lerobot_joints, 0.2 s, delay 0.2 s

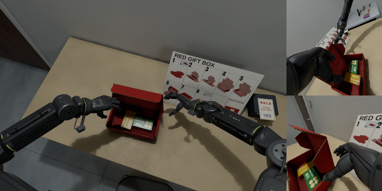R joints 89 30 -125 83 13 14 132, 551 -7 167, -30 68 -67, 91 41 0, 72, tips 12 -4 105, 17 81 105, 3 82 105, -11 82 103, -23 82 89. L joints 48 81 -56 122 102 -41 -19, 436 222 262, 3 -24 -97, -62 75 -21, 50, tips 13 -8 104, 18 -71 106, 3 -71 105, -11 -71 102, -23 -72 92. Torso joints 788. Base. Camera 220 43 1027, 38 8 -92, 21 -98 0
{"right_j1.pos": 88.9, "right_j2.pos": 30.3, "right_j3.pos": -125.3, "right_j4.pos": 83.3, "right_j5.pos": 13.5, "right_j6.pos": 13.8, "right_j7.pos": 132.2, "right_grip.pos": 90, "right_thumb_x.pos": 12.3, "right_thumb_y.pos": -3.5, "right_thumb_z.pos": 104.6, "right_index_x.pos": 17.4, "right_index_y.pos": 81.3, "right_index_z.pos": 105.0, "right_middle_x.pos": 3.0, "right_middle_y.pos": 81.9, "right_middle_z.pos": 105.5, "right_ring_x.pos": -10.6, "right_ring_y.pos": 82.2, "right_ring_z.pos": 102.5, "right_little_x.pos": -22.9, "right_little_y.pos": 81.9, "right_little_z.pos": 88.9, "left_j1.pos": 48.4, "left_j2.pos": 80.6, "left_j3.pos": -56.0, "left_j4.pos": 122.4, "left_j5.pos": 102.0, "left_j6.pos": -41.3, "left_j7.pos": -18.7, "left_grip.pos": 62, "left_thumb_x.pos": 12.6, "left_thumb_y.pos": -7.9, "left_thumb_z.pos": 104.2, "left_index_x.pos": 18.0, "left_index_y.pos": -70.6, "left_index_z.pos": 105.7, "left_middle_x.pos": 3.3, "left_middle_y.pos": -70.6, "left_middle_z.pos": 105.1, "left_ring_x.pos": -11.0, "left_ring_y.pos": -70.6, "left_ring_z.pos": 101.7, "left_little_x.pos": -23.0, "left_little_y.pos": -72.4, "left_little_z.pos": 92.1, "t1.pos": 788.0, "forward.pos": 0.0, "left.pos": 0.0, "turn_left.pos": 0.0}

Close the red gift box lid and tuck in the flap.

{"right_j1.pos": 89.4, "right_j2.pos": 30.3, "right_j3.pos": -125.5, "right_j4.pos": 83.7, "right_j5.pos": 13.5, "right_j6.pos": 13.8, "right_j7.pos": 132.4, "right_grip.pos": 89, "right_thumb_x.pos": 13.1, "right_thumb_y.pos": -3.6, "right_thumb_z.pos": 104.5, "right_index_x.pos": 17.3, "right_index_y.pos": 81.4, "right_index_z.pos": 105.0, "right_middle_x.pos": 2.8, "right_middle_y.pos": 81.7, "right_middle_z.pos": 105.2, "right_ring_x.pos": -10.6, "right_ring_y.pos": 82.3, "right_ring_z.pos": 102.5, "right_little_x.pos": -22.9, "right_little_y.pos": 82.0, "right_little_z.pos": 88.8, "left_j1.pos": 59.7, "left_j2.pos": 78.9, "left_j3.pos": -60.7, "left_j4.pos": 129.9, "left_j5.pos": 80.2, "left_j6.pos": -40.4, "left_j7.pos": 21.2, "left_grip.pos": 62, "left_thumb_x.pos": 12.7, "left_thumb_y.pos": -8.0, "left_thumb_z.pos": 104.2, "left_index_x.pos": 18.1, "left_index_y.pos": -70.5, "left_index_z.pos": 105.7, "left_middle_x.pos": 3.3, "left_middle_y.pos": -70.6, "left_middle_z.pos": 105.1, "left_ring_x.pos": -11.0, "left_ring_y.pos": -70.7, "left_ring_z.pos": 101.7, "left_little_x.pos": -23.0, "left_little_y.pos": -72.5, "left_little_z.pos": 92.1, "t1.pos": 785.2, "forward.pos": 0.0, "left.pos": 0.1, "turn_left.pos": 0.0}
